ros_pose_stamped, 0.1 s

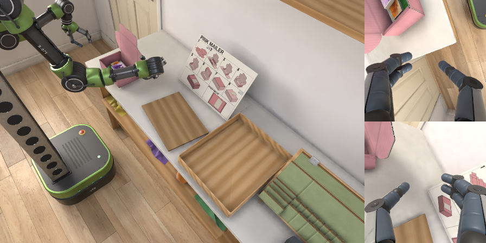R 597 -274 181, 70 53 -47, 69 -35 63, 59, tips 0 -39 145, 12 38 146, -12 38 147. L 408 221 124, 38 -31 -87, -74 46 -49, 49, tips 0 34 145, 12 -33 147, -12 -33 147. Base. Camera 9 -1153 1089, 40 45 -80, 77 -63 4
right_pose: {position: {x: 0.5971, y: -0.2744, z: 0.1810}, orientation: {x: 0.643, y: 0.569, z: 0.511, w: 0.039}}
right_gripper: {position: 0.0594}
right_thumb: {thumb_x: 0.0000, thumb_y: -0.0387, thumb_z: 0.1453}
right_index: {index_x: 0.0115, index_y: 0.0378, index_z: 0.1463}
right_middle: {middle_x: -0.0115, middle_y: 0.0377, middle_z: 0.1466}
left_pose: {position: {x: 0.4078, y: 0.2209, z: 0.1245}, orientation: {x: -0.462, y: 0.850, z: -0.235, w: 0.098}}
left_gripper: {position: 0.0493}
left_thumb: {thumb_x: 0.0000, thumb_y: 0.0338, thumb_z: 0.1454}
left_index: {index_x: 0.0115, index_y: -0.0326, index_z: 0.1467}
left_middle: {middle_x: -0.0115, middle_y: -0.0326, middle_z: 0.1468}
base: {forward: 0.0000, left: 0.0000, turn_left: 0.000}

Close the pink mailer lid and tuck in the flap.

right_pose: {position: {x: 0.5989, y: -0.2694, z: 0.1801}, orientation: {x: 0.643, y: 0.569, z: 0.511, w: 0.039}}
right_gripper: {position: 0.0597}
right_thumb: {thumb_x: 0.0000, thumb_y: -0.0390, thumb_z: 0.1453}
right_index: {index_x: 0.0115, index_y: 0.0381, index_z: 0.1463}
right_middle: {middle_x: -0.0115, middle_y: 0.0375, middle_z: 0.1466}
left_pose: {position: {x: 0.4236, y: 0.2197, z: 0.1282}, orientation: {x: -0.478, y: 0.835, z: -0.258, w: 0.092}}
left_gripper: {position: 0.0541}
left_thumb: {thumb_x: 0.0000, thumb_y: 0.0378, thumb_z: 0.1454}
left_index: {index_x: 0.0115, index_y: -0.0366, index_z: 0.1467}
left_middle: {middle_x: -0.0115, middle_y: -0.0366, middle_z: 0.1468}
base: {forward: 0.0000, left: -0.0001, turn_left: 0.000}
